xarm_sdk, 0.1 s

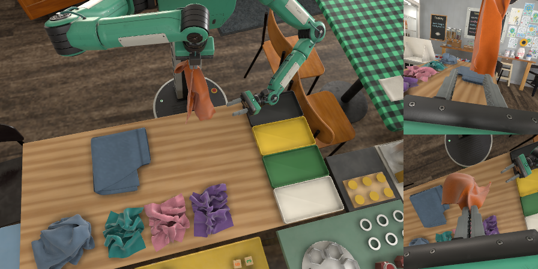R 481 -101 574, -17 3 -98, 17 99 0, 3. L 475 85 198, 18 -97 15, -98 -19 -3, 46. Base. Camera 1035 -239 1293, -39 13 -91, 25 97 3
right.set_servo_cartesian([481.1, -101.4, 573.8, -179.7, -10.0, 170.1])
right.set_gripper_position(23)
left.set_servo_cartesian([474.9, 84.9, 197.9, -10.0, -81.5, 110.8])
left.set_gripper_position(353)
base.move(0.0, 0.0, 0.0)

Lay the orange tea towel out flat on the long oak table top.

right.set_servo_cartesian([481.5, -101.3, 573.6, -179.7, -10.0, 170.2])
right.set_gripper_position(27)
left.set_servo_cartesian([467.5, 68.8, 191.9, -5.8, -76.1, 112.8])
base.move(-0.1, 0.1, 0.0)
